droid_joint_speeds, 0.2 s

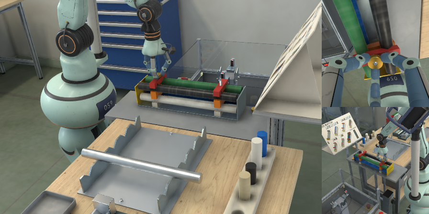R joints -2 6 129 0 40 137, 346 12 1031, 0 0 -100, -71 -71 0, 23, tips 0 -20 146, 17 10 146, -17 10 146. Torso joints 312. Base. Camera 1012 -1211 1687, -41 76 -50, 90 42 -11

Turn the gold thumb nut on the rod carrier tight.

[0.01, 0.00, 0.00, 0.02, 0.00, 1.85, 0.93, 0.000, -0.053, 0.023, 0.071, 0.034, 0.033, -0.067, 0.042, 0.033, 0.000, 0.000, 0.000, 0.00]
